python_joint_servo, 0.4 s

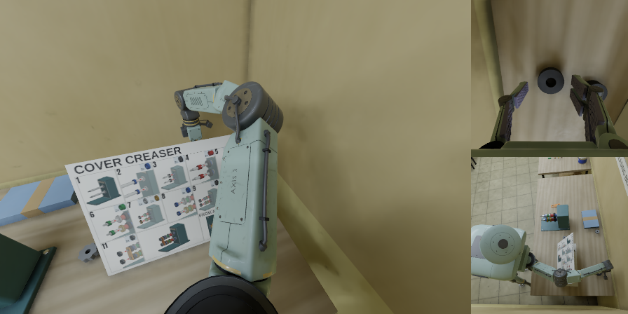R joints 26 124 -124 72 134 -75 -75, 839 42 49, 0 0 -100, -97 -24 0, 76. Torso joints 613. Base. Head -12 40. Camera 239 -17 502, 75 -15 -64, -20 -98 0
arm.servo_j([0.452, 2.159, -2.156, 1.251, 2.342, -1.306, -1.306])
arm.gripper.move(0.076)
torso.move(0.613)
base.move(0.000, 0.000, 0.000)
head.move(-0.202, 0.700)

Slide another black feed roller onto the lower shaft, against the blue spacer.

arm.servo_j([0.452, 2.154, -2.155, 1.253, 2.337, -1.303, -1.304])
